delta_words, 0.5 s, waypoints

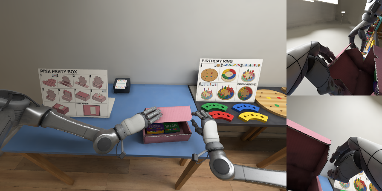R 260 498 387, -14 48 86, 14 -85 50, 19, tips 16 34 134, 25 70 136, 7 68 136, -11 68 132. L 38 464 363, 53 45 72, -68 73 5, 82, tips 11 -2 134, 24 -101 135, 7 -99 135, -11 -93 132. Base. Head 0 41. Camera 1427, 0 66 75, 100 0 0

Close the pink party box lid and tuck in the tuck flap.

R right 16 up 29 near 43 ccw 3 tipright 5 open 29t498485500i500512500m500515500r500516500 L down 2 away 2 tipaway 0 close 4t500498500i501502500m500502500r500500500 B500500500
